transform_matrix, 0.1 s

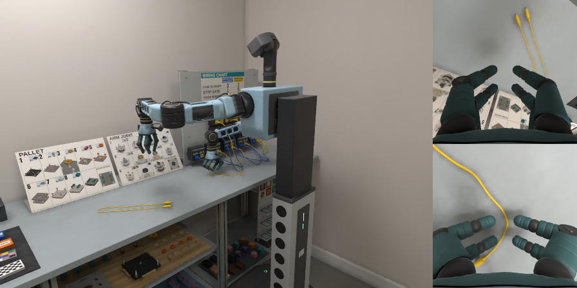R 441 22 22, -6 0 -100, 4 100 -1, 23, tips 19 -20 109, 19 20 109, -19 19 109, -19 -20 109. L 436 454 251, 1 0 -100, -42 91 0, 24, tips 18 20 131, 19 -20 131, -19 -20 131, -19 20 131. Base. Camera -787 1135 626, 71 -66 -25, -68 -73 -2
right matrix: -0.998 0.040 -0.057 0.441 0.041 0.999 -0.004 0.022 0.057 -0.007 -0.998 0.022; gripper: 0.023; thumb: 0.019 -0.020 0.109; index: 0.019 0.020 0.109; middle: -0.019 0.019 0.109; ring: -0.019 -0.020 0.109
left matrix: -0.905 -0.425 0.009 0.436 -0.425 0.905 0.003 0.454 -0.009 -0.001 -1.000 0.251; gripper: 0.024; thumb: 0.018 0.020 0.131; index: 0.019 -0.020 0.131; middle: -0.019 -0.020 0.131; ring: -0.019 0.020 0.131
base: 0.000 0.000 0.000

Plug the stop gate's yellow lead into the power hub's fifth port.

right matrix: -0.998 0.027 -0.056 0.445 0.027 1.000 0.006 0.022 0.056 0.005 -0.998 0.001; gripper: 0.024; index: 0.019 0.021 0.109; middle: -0.019 0.020 0.109; ring: -0.019 -0.021 0.109
left matrix: -0.905 -0.424 0.009 0.436 -0.424 0.905 0.002 0.454 -0.009 -0.002 -1.000 0.250; gripper: 0.025; thumb: 0.019 0.020 0.131; index: 0.019 -0.021 0.131; middle: -0.019 -0.021 0.130; ring: -0.019 0.021 0.131
